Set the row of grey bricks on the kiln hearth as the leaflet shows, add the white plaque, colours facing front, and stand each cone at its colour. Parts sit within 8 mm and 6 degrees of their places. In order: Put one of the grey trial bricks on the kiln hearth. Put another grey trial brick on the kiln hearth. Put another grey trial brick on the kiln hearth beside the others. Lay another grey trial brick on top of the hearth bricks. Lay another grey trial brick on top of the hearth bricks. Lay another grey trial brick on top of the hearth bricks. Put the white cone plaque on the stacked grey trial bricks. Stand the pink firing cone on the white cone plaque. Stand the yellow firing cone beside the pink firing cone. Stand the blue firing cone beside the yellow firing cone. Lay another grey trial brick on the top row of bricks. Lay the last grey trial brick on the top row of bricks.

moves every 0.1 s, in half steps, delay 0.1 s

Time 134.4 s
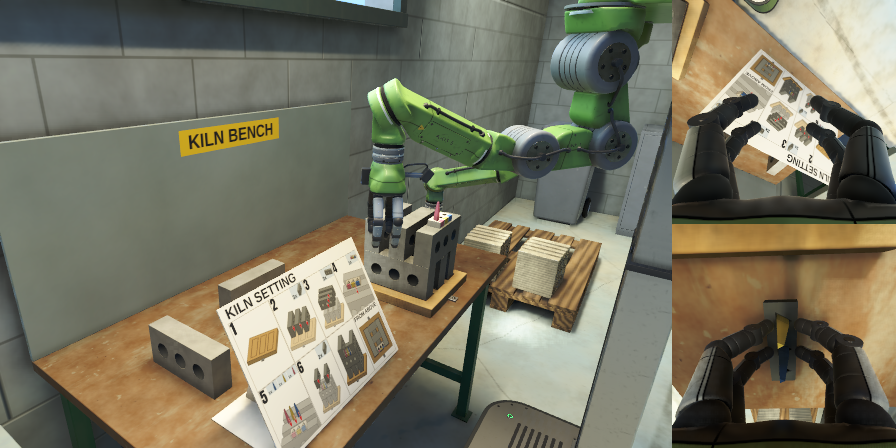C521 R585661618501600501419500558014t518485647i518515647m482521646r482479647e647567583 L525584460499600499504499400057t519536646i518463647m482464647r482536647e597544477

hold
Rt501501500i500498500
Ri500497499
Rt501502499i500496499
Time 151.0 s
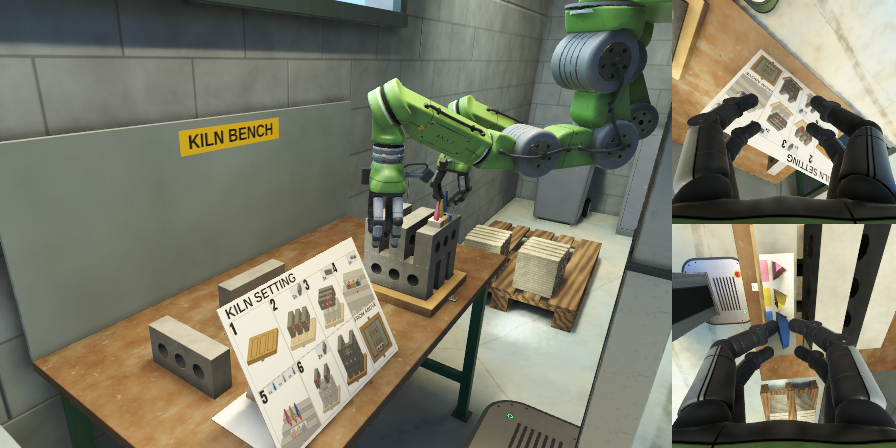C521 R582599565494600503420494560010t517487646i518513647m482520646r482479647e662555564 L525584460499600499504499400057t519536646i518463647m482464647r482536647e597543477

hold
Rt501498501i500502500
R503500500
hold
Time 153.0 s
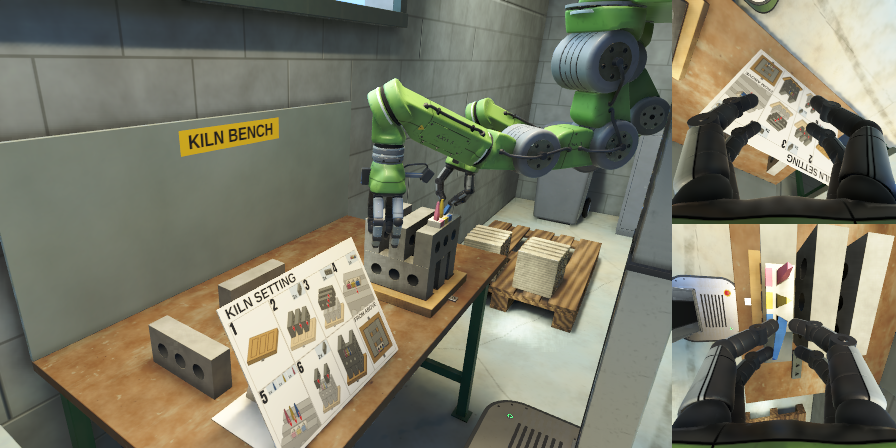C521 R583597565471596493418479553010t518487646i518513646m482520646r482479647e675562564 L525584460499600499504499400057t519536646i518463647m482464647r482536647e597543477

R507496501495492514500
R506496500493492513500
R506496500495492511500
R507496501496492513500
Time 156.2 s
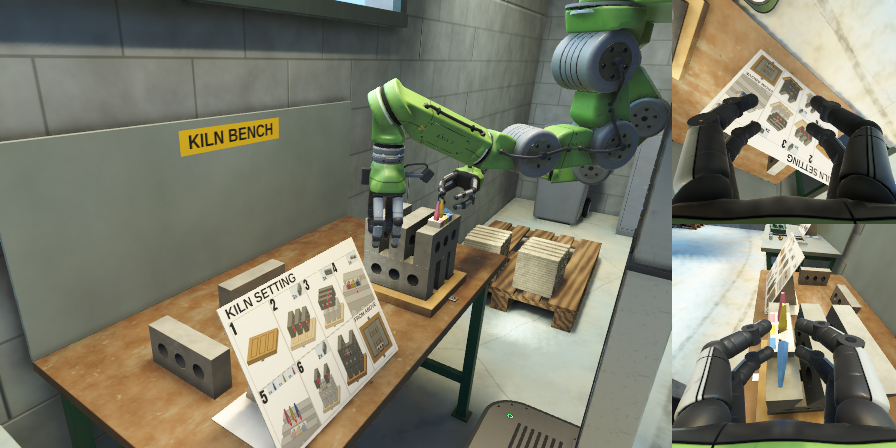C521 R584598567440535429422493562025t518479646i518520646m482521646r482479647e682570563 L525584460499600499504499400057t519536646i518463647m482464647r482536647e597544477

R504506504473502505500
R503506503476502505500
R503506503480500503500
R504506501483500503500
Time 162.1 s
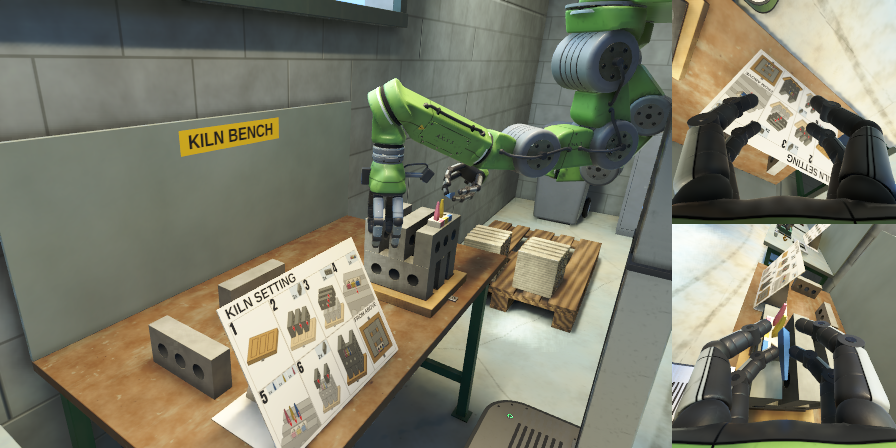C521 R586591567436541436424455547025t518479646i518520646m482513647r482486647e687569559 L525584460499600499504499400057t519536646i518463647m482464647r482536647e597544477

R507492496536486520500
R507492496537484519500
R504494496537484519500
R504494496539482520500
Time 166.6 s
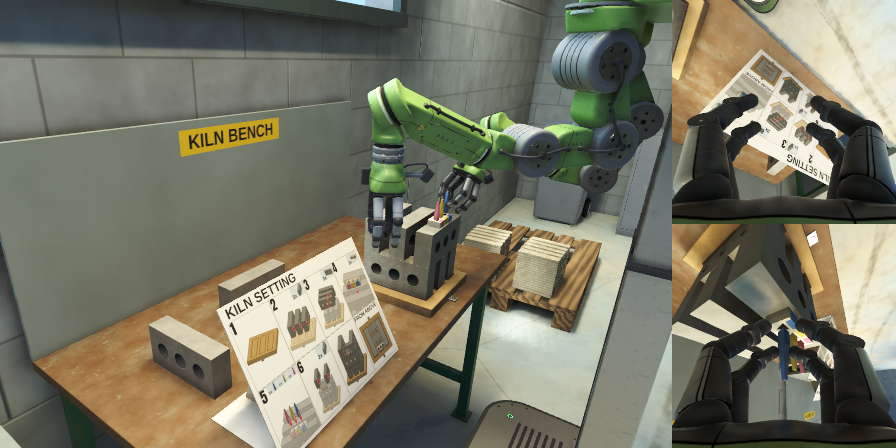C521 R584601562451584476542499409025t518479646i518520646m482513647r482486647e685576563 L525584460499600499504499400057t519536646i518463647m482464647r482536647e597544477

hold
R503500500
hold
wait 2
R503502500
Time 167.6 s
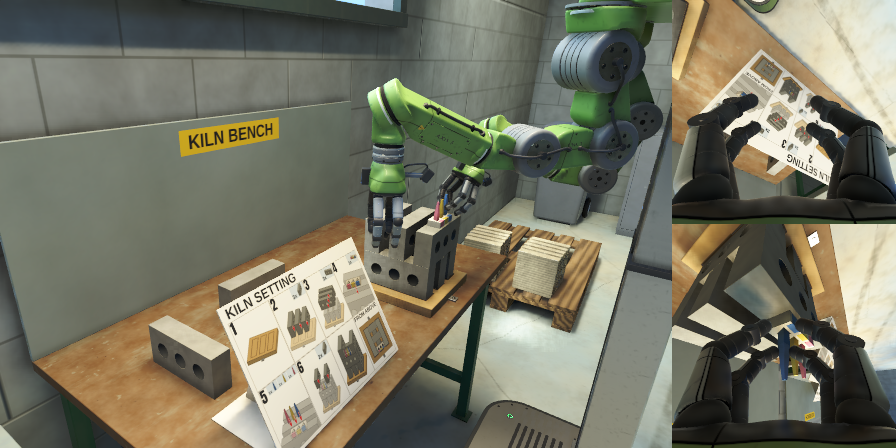C521 R584603562451584476542499409025t518479646i518520646m482513647r482486647e685576563 L525584460499600499504499400057t519536646i518463647m482464647r482536647e597544477

R503508500
R503506500
hold
hold
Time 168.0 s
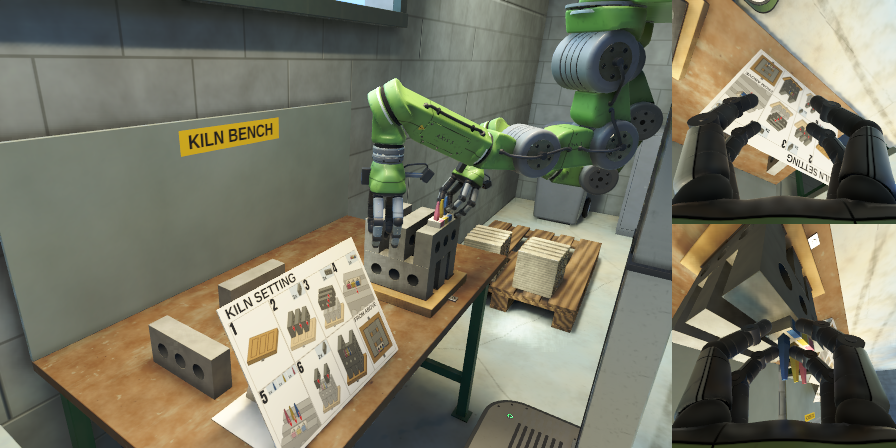C521 R584605562451584476542499409025t518479646i518520646m482513647r482486647e686577563 L525584460499600499504499400057t519536646i518463647m482464647r482536647e597544477

hold
Rm500500499r500501500
Rm500499500r500501500
Rt500499500i500501500m500501500r500499500
R503500500m500501500r500499500
Rt500501500i500499500
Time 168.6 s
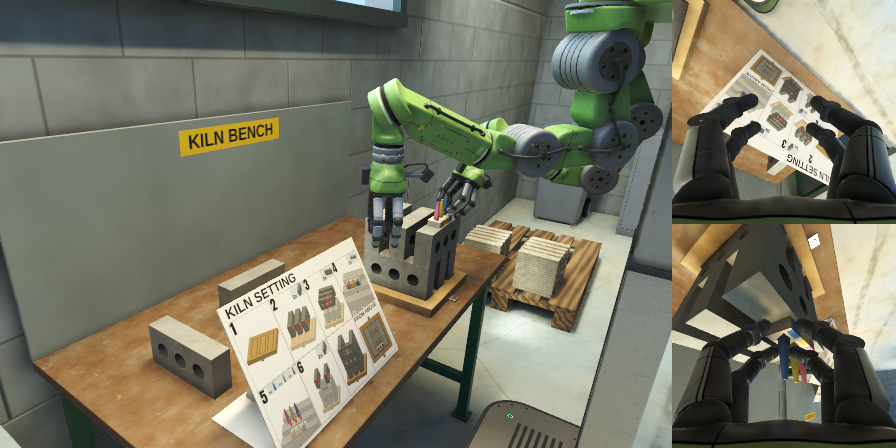C521 R584605562451584476542499409026t518479646i518521646m482514647r482486647e686577563 L525584460499600499504499400057t519536646i518463647m482464647r482536647e597544477

Rt500502500i500499500
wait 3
Rm500508500r500492500
hold
hold
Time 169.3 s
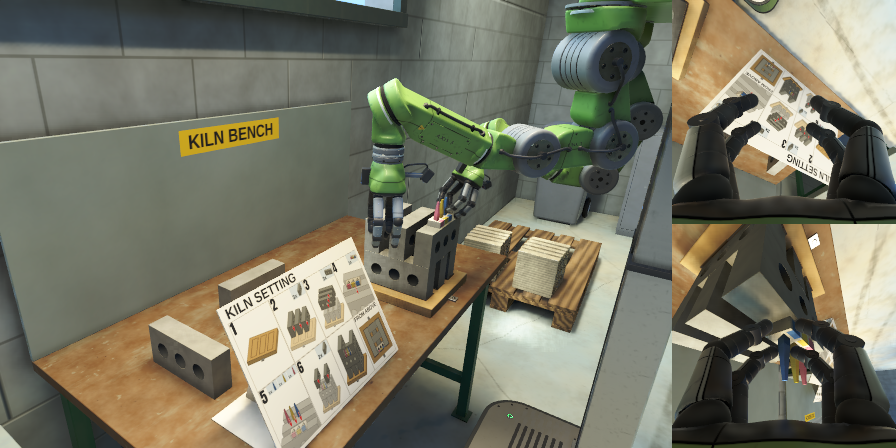C521 R584605562451584476542499409024t518480646i518520646m482516647r482483647e686577563 L525584460499600499504499400057t519536646i518463647m482464647r482536647e597544477

hold
Rr500499499
hold
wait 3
R510488504
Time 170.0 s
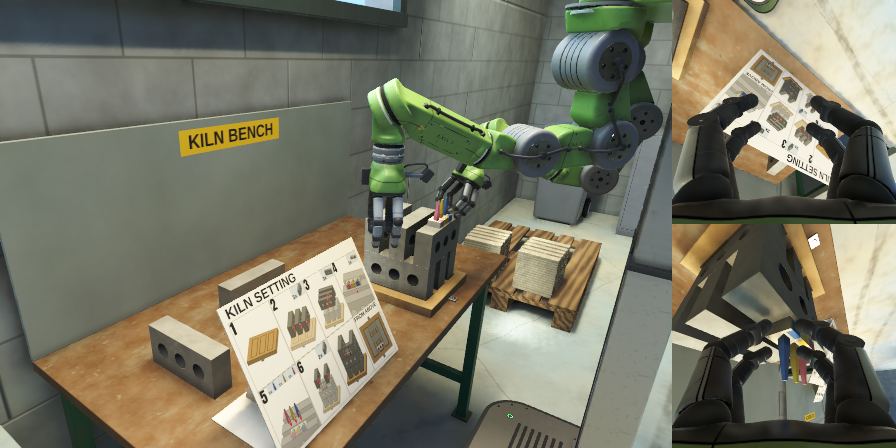C521 R584605562451584476542499409024t518480646i518520646m482523647r482477646e686577563 L525584460499600499504499400057t519536646i518463647m482464647r482536647e597544477

R519474506
R526456510501500496500
R530442515504500493500
R532430519507500484500
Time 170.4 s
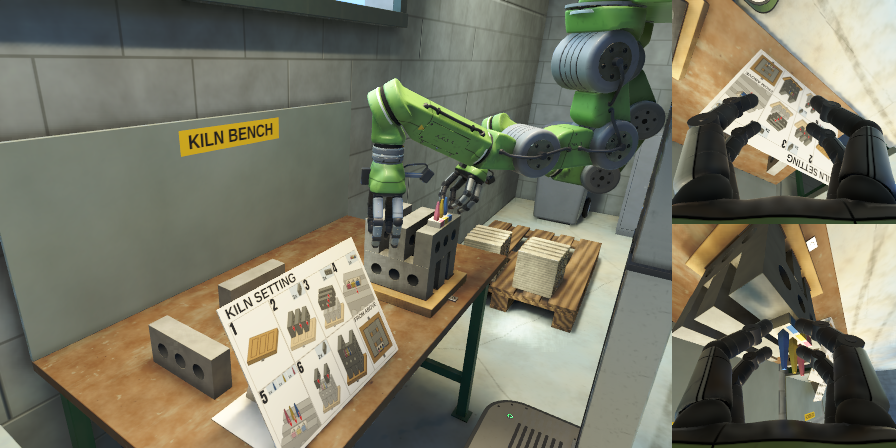C521 R588598564452585477542499409024t518480646i518520646m482523647r482477646e686574563 L525584460499600499504499400057t519536646i518463647m482464647r482536647e597543477

R529428522511500477500
R520448538515500473500
R512472555515500470500
R506488566514500467500
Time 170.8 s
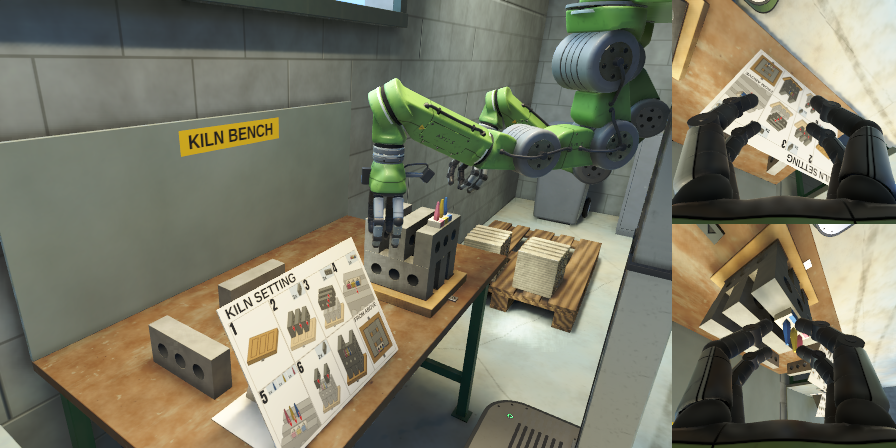C521 R593587569464592483541500409024t518480646i518520646m482523647r482477646e679568564 L525584460499600499504499400057t519536646i518463647m482464647r482536647e597544477

R504496572516500468500
R504500572516500468500
R506500566516500471500
R507498548511500480500
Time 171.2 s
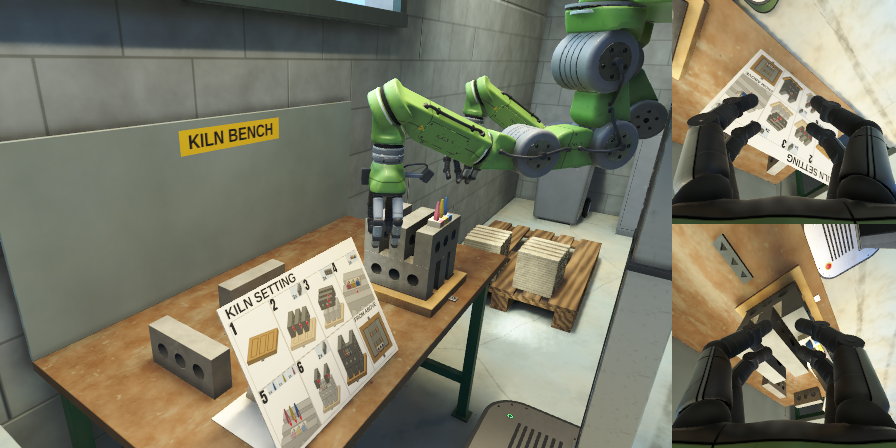C521 R594586584487599493542499409024t518480646i518520646m482523647r482477646e668557568 L525584460499600499504499400057t519536646i518463647m482464647r482536647e597544477

R507498531508500488500e486468506
R505498515505500494500
R504498507503500497500
hold
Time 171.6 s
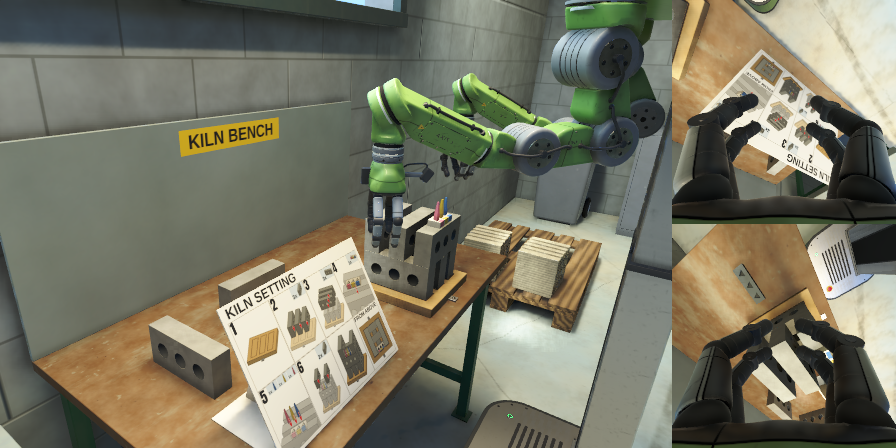C521 R595586591498600499542500409024t518480646i518520646m482523647r482477646e664550570 L525584460499600500504500400057t519536646i518463647m482464647r482536647e597543477

hold
hold
R504502525
R509504552
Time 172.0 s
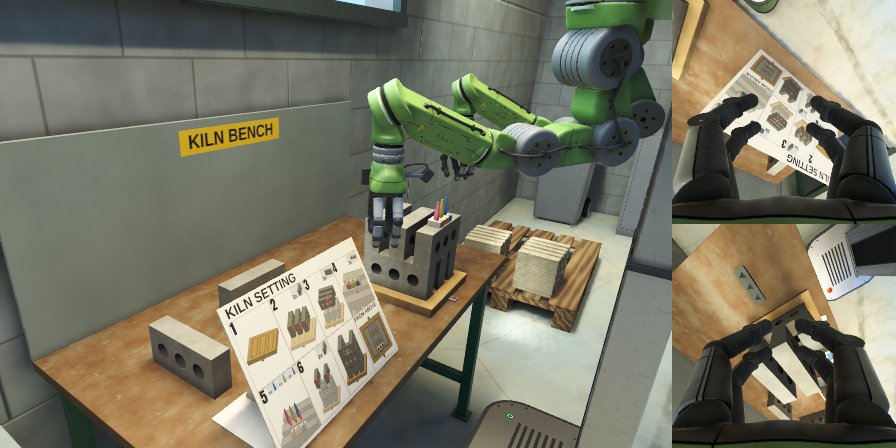C521 R595586592499600499542500409024t518480646i518520646m482523647r482477646e664550570 L525584460499600499504499400057t519536646i518463647m482464647r482536647e597543477

R515506577
R523504593
R530500599501508501500
R534496598503516500500
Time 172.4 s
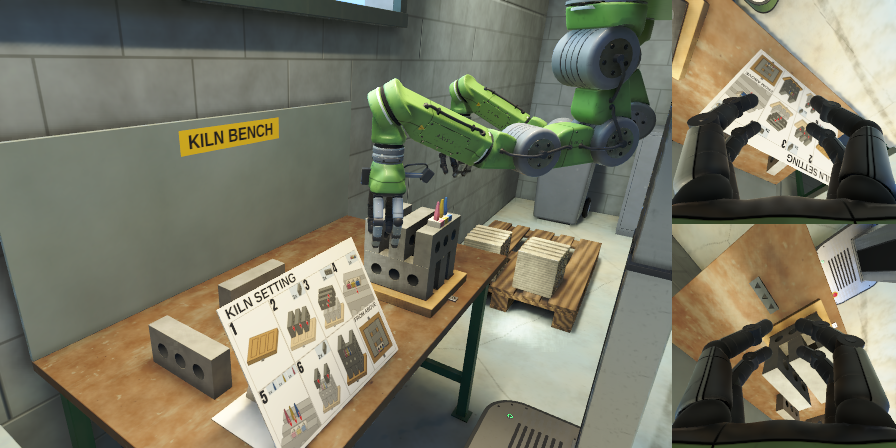C521 R599587612498600499540499408024t518480646i518520646m482523647r482477646e661551576 L525584460499600499504500400057t519536646i518463647m482464647r482536647e597543477

R537492595503524500500
R541490591503532500500
R542488583501538501500
R542486578501538501500
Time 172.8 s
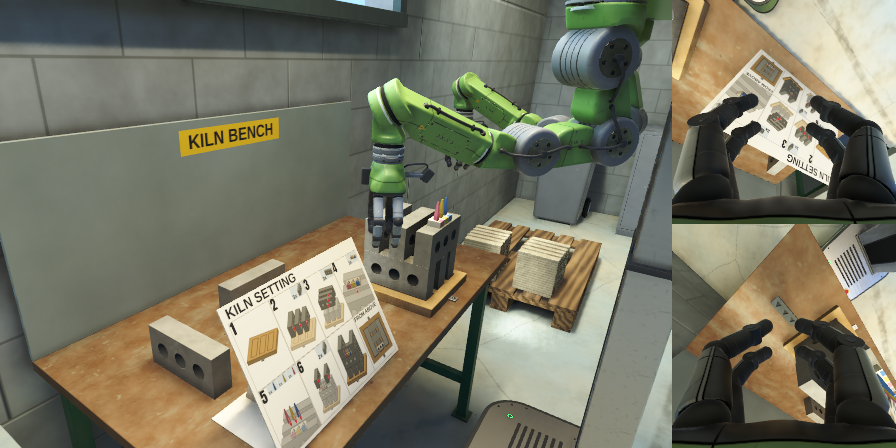C521 R607586632498600499518500402024t518480646i518520646m482523647r482477646e660549583 L525584460499600499504500400057t519536646i518463647m482464647r482536647e597543477

R546484573501538499500
R551482572501538499500
R552480570503538500500
R552478568503538500500
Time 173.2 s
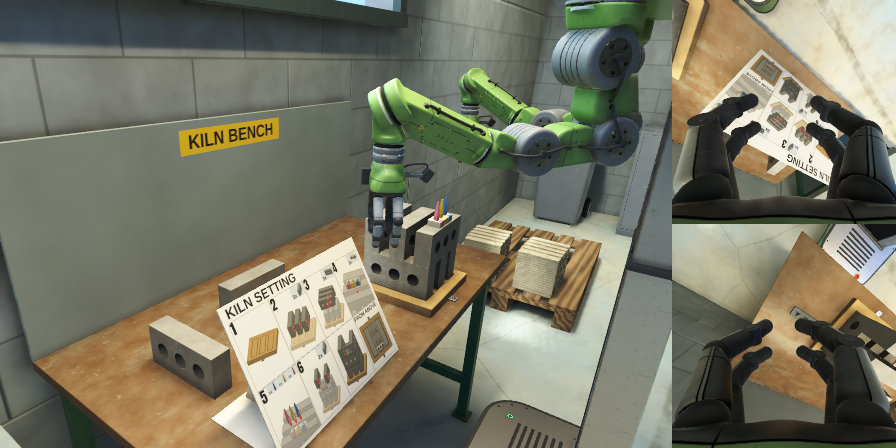C521 R615583645499600500494500400024t518480646i518520646m482523647r482477646e661546589 L525584460499600499504499400057t519536646i518463647m482464647r482536647e597543477

R555474565501538499500
R559472563500538500500
R566472564501536501500
R570470566503532500500
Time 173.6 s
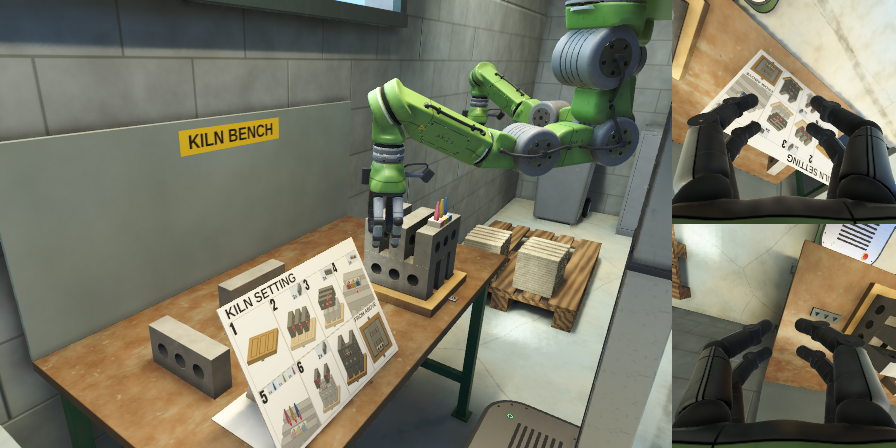C521 R627578660498600500466499406024t518480646i518520646m482523647r482477646e662541596 L525584460499600499504499400057t519536646i518463647m482464647r482536647e597543477

R566470559501522499500
R557474548501510499500
R541480533501504499500
R526486519
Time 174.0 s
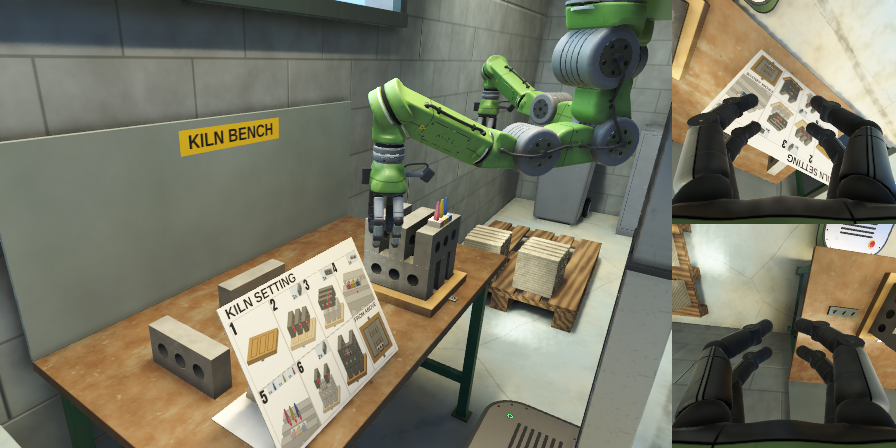C521 R640572672499600501454500411024t518480646i518520646m482523647r482477646e665535604 L525584460499600499504499400057t519536646i518463647m482464647r482536647e597543477

R514492508
R509496503
hold
R503498500
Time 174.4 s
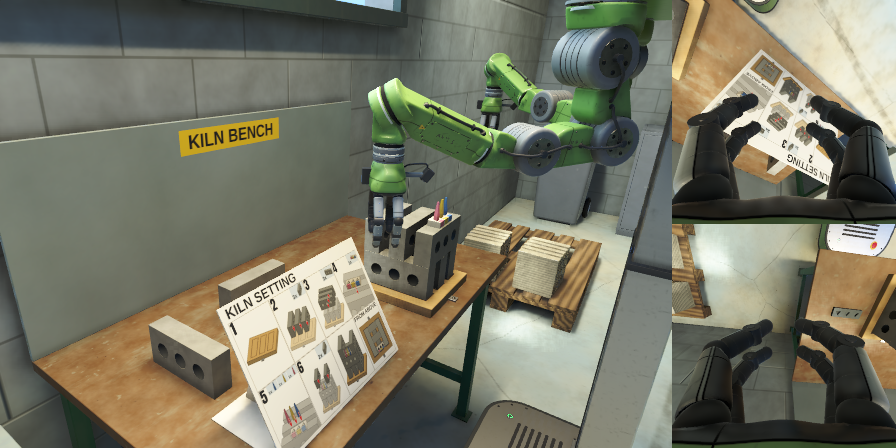C521 R642571674499600501453500412024t518480646i518520646m482523647r482477646e666534606 L525584460499600499504499400057t519536646i518463647m482464647r482536647e597543477

hold
R501498499
hold
B501505498
B504513495
B507522490
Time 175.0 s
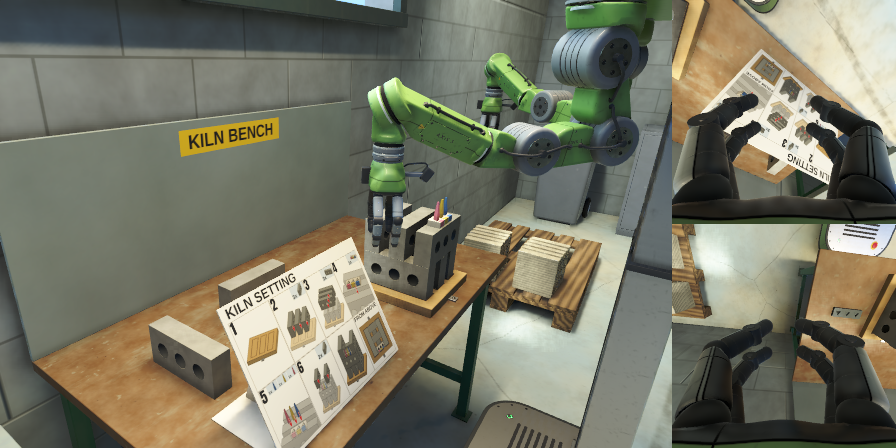C521 R642571674499600501453500412024t518480646i518520646m482523647r482477646e666534606 L525583461499600499503499400057t519536646i518463647m482464647r482536647e597543476

B510531486
B513540483
B515547480
B517552478
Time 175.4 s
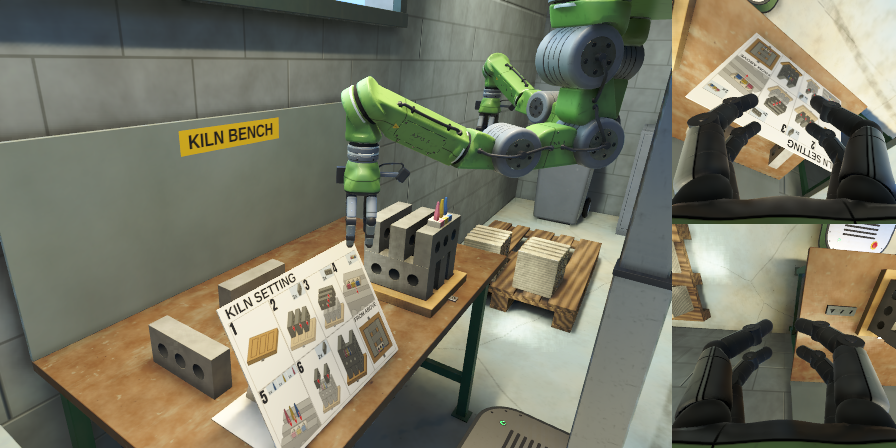C521 R637571666499600501449500414024t518480646i518520646m482523647r482477646e659534598 L510583458499600499499499400057t519536646i518463647m482464647r482536647e584543471

B518557476
B520560474
B520561473
B520561473
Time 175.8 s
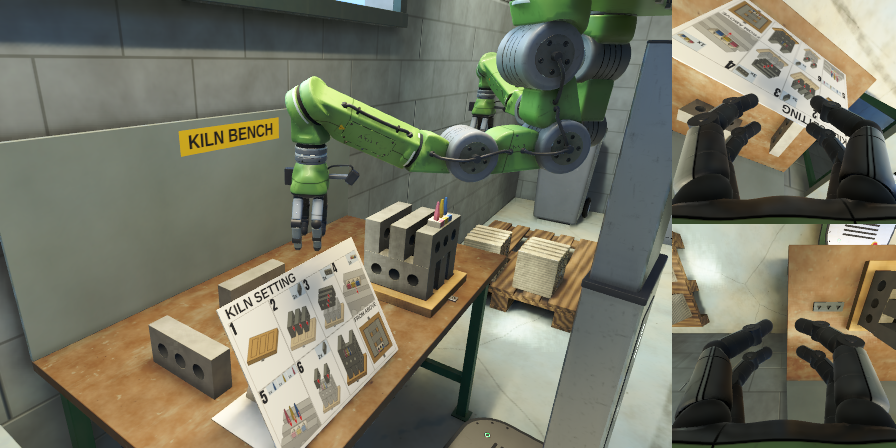C521 R626571650499600501442500418024t518480646i518520646m482523647r482477646e641534580 L482584454499600499490499400057t519536646i518463647m482464647r482536647e555543461

B520561474
B520559475
B518555477
B516549479
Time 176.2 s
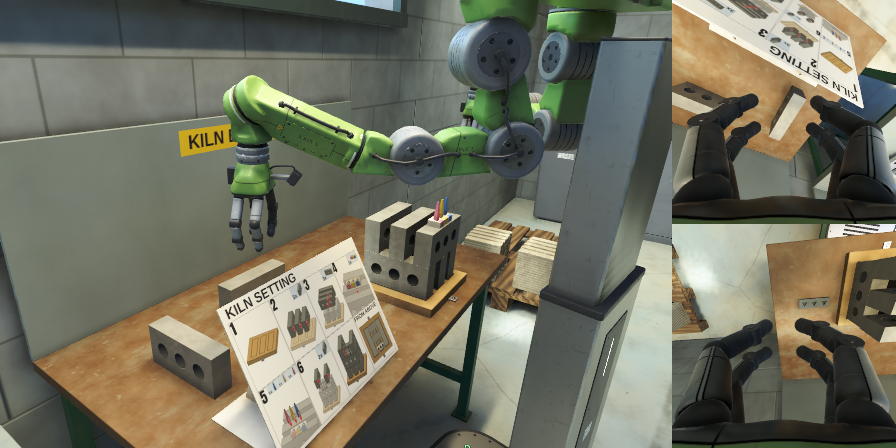C521 R616570639500600501437501422024t518480646i518520646m482523647r482477646e629534569 L459584452499600500484499401057t519536646i518463647m482464647r482536647e536543455

B514542482
B511535485
B508526488
B505517492
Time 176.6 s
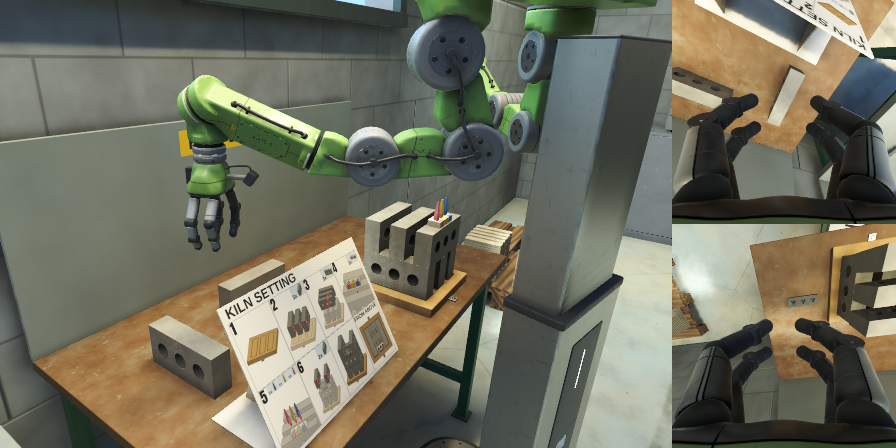C521 R607570630500600501433501426024t518480646i518520646m482523647r482477646e614534559 L441584452500600500478500402057t519536646i518463647m482464647r482536647e515543451

B503508496
hold
hold
hold
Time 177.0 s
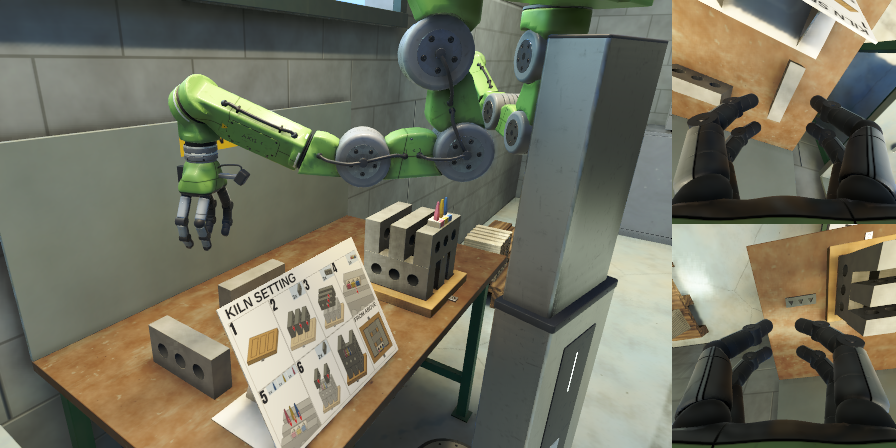C521 R607571630500600501432501427024t518480646i518520646m482523647r482477646e613534558 L439584453499600500478499403057t519536646i518463647m482464647r482536647e513543450

hold
hold
L499514515500508500500t500502501i500498500m500498500r500502500
L501526537500518500500t500505501i500496500m500495500r500505500
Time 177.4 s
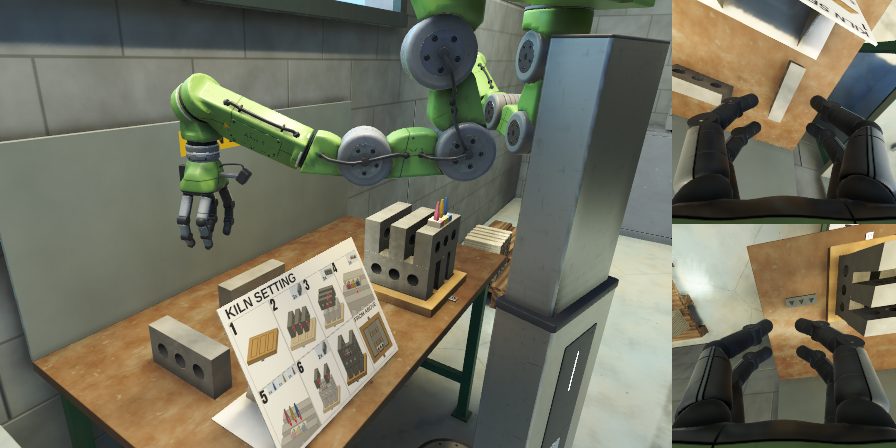C521 R607571630500600501432500427024t518480646i518520646m482523647r482477646e613534558 L439584454499600499477499403057t519537646i518463647m482464647r482536647e513543450

L505538559500532500500t500504500i500496500
L508546574500546500500m500497500
L510552583500556500500
L509554584502562501500
